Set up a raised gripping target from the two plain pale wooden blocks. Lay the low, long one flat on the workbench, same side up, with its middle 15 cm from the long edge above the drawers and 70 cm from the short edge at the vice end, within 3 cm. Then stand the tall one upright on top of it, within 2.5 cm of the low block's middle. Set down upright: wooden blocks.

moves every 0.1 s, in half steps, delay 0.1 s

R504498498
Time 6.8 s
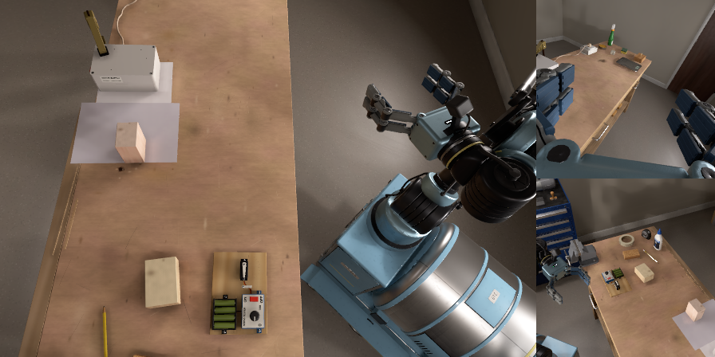C566 R574622358463519591592496538120

R492506490
R477516484
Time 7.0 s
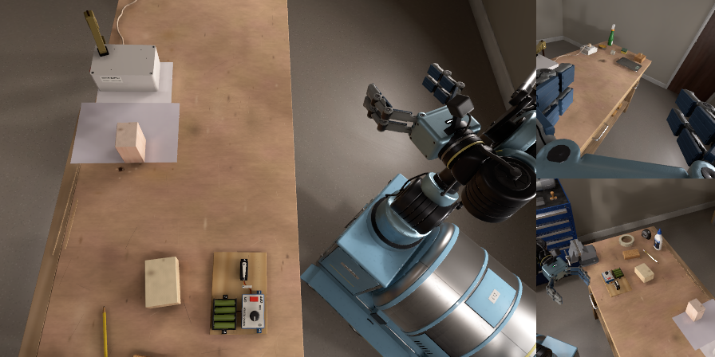C566 R574623358463519591592496538120

R459528474502492504500
R448536469502480508500
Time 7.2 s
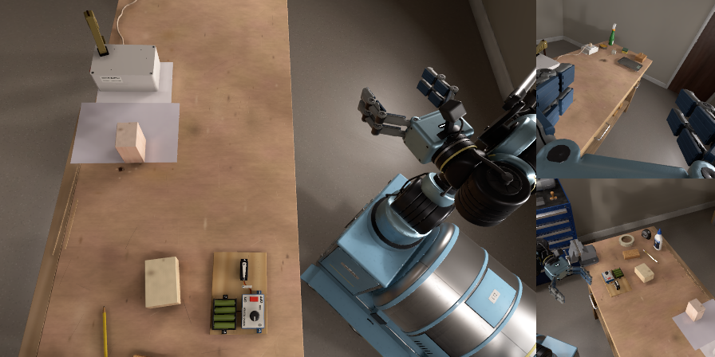C566 R571625357463519591592496538120

R445540467500470510500
R448536469503464509500
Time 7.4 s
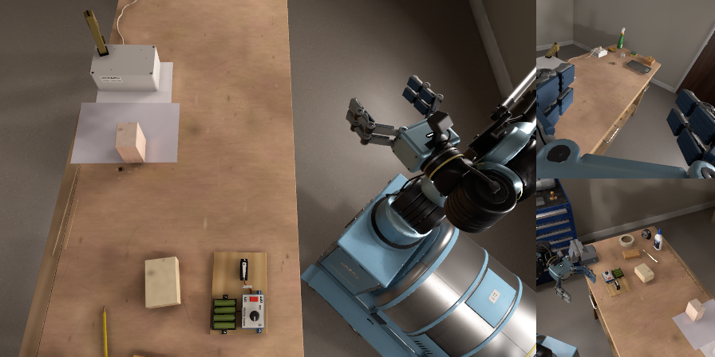C566 R565629354456517588589498545120

R454532471503460509500
R456530472505458511500
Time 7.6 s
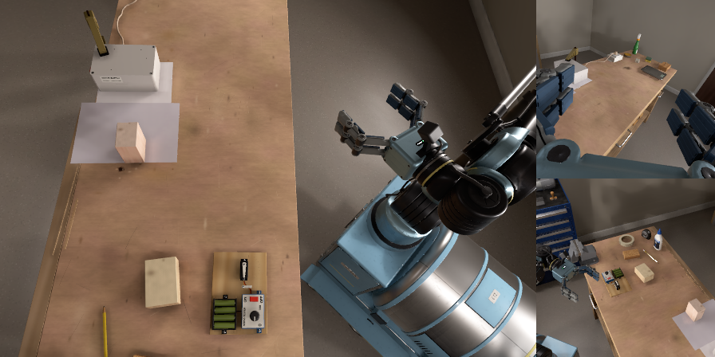C566 R560632351445514582583500556120

R454532471505458511500
R453534470507458512500
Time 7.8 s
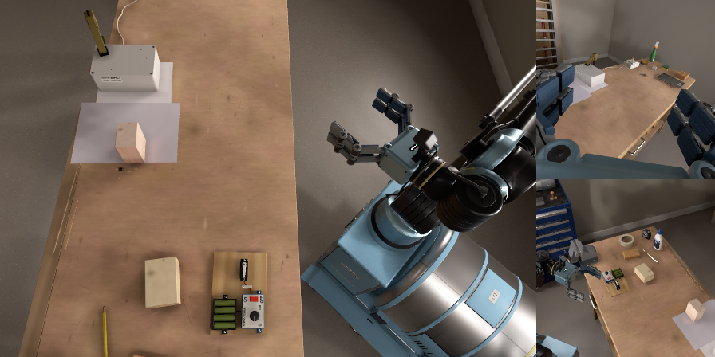C566 R555636349434511574575502567120

R451534466507460512500
R451536466508460510500
